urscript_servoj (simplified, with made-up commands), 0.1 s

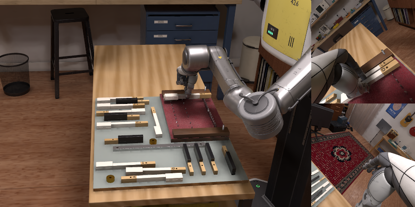R joints 77 74 -28 94 -102 101 -147, 595 -318 503, 0 0 -100, 100 0 0, 104, tips 9 -10 133, 25 112 135, 7 113 135, -11 113 131. L joints 56 25 -73 120 61 -60 -4, 410 -134 69, 2 -4 -100, 24 97 -3, 1, tips 16 -38 134, 17 -61 135, 7 -49 68, -11 -47 60. Torso joints 794. Camera 1038 1061 810, -33 -79 -51, -93 37 3
right: servoj([1.3523, 1.2942, -0.4968, 1.6454, -1.7752, 1.7637, -2.5625])
right: rq_move(0)
right: set_thumb([0.009, -0.010, 0.133])
right: set_index([0.025, 0.112, 0.135])
right: set_middle([0.007, 0.113, 0.135])
right: set_ring([-0.011, 0.113, 0.131])
left: servoj([0.9723, 0.4278, -1.2705, 2.0943, 1.0668, -1.0464, -0.0728])
left: rq_move(253)
left: set_thumb([0.016, -0.038, 0.134])
left: set_index([0.017, -0.061, 0.135])
left: set_middle([0.007, -0.049, 0.068])
left: set_ring([-0.011, -0.047, 0.060])
set_torso([0.794])

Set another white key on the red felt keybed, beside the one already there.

left: servoj([0.9642, 0.4236, -1.2777, 2.0852, 1.0578, -1.0400, -0.0789])
left: rq_move(254)
left: set_thumb([0.017, -0.050, 0.129])
left: set_index([0.019, -0.049, 0.131])
